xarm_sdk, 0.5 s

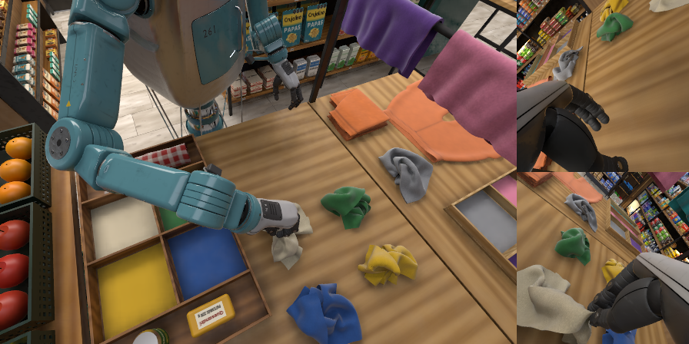R 566 -365 895, 9 2 -100, 76 65 8, 0, tips 11 40 125, 21 48 125, 4 52 126. L 349 74 823, 0 0 -100, -99 13 0, 49, tips 15 -15 124, 21 -79 125, 4 -79 125. Base. Camera 605 -533 1379, -26 47 -85, 84 54 4
right.set_servo_cartesian([566.1, -365.4, 895.2, 175.4, 2.5, 130.1])
right.set_gripper_position(0)
right.move_thumb(11.1, 39.7, 124.8)
right.move_index(21.2, 47.8, 124.8)
right.move_middle(4.1, 51.7, 125.9)
left.set_servo_cartesian([348.8, 74.3, 823.0, 179.9, 0.0, -97.6])
left.set_gripper_position(435)
left.move_thumb(15.2, -14.9, 124.1)
left.move_index(21.0, -78.9, 125.2)
left.move_middle(4.2, -79.1, 125.1)
base.move(0.0, 0.0, 0.0)

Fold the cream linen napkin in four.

right.set_servo_cartesian([541.3, -355.9, 929.8, 172.8, 0.7, 122.2])
right.set_gripper_position(1)
right.move_thumb(17.1, 63.9, 115.6)
right.move_index(19.2, 34.3, 118.4)
right.move_middle(4.7, 43.1, 121.7)
left.set_servo_cartesian([349.0, 74.3, 822.6, 179.9, 0.1, -97.6])
left.set_gripper_position(437)
left.move_thumb(15.2, -14.1, 124.3)
left.move_index(21.5, -79.1, 125.3)
left.move_middle(4.2, -79.0, 125.2)
base.move(0.0, -0.1, 0.0)
